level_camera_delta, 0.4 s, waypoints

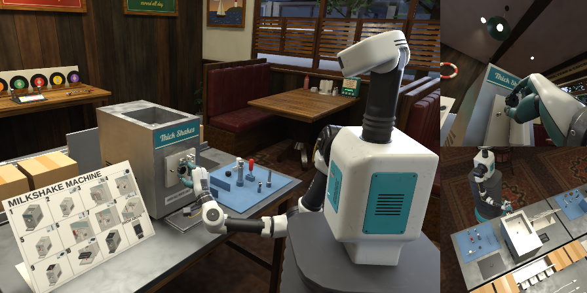R -126 520 1078, -68 1 73, 21 -95 22, 14, tips 19 28 124, 18 68 125, 6 45 62, -10 43 56, -22 42 51. Base. Camera 759, 1 36 93, 100 -3 0

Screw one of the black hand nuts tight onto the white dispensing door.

R492526511505490497486t501527490i501473490m500500500r500500499l501500500 B500500500
